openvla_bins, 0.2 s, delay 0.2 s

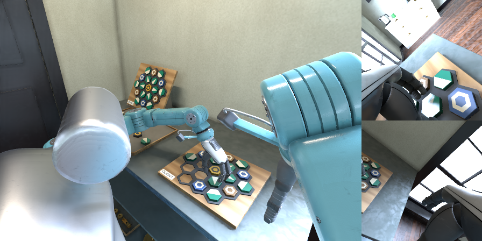R 183 128 317, -3 89 46, 83 -24 51, 96, tips 15 -12 123, 21 106 124, 4 106 125. L 118 195 694, -3 89 46, -76 -32 57, 47, tips 15 -15 124, 21 -77 125, 4 -77 125. Base. Camera 550, 3 -89 -46

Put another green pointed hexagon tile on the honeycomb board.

128 128 128 128 128 128 255 128 128 128 128 128 128 128 128 128 104 117 144 128 124 125 121 128 128 128 128 128 128 128 128 128 128 128 128
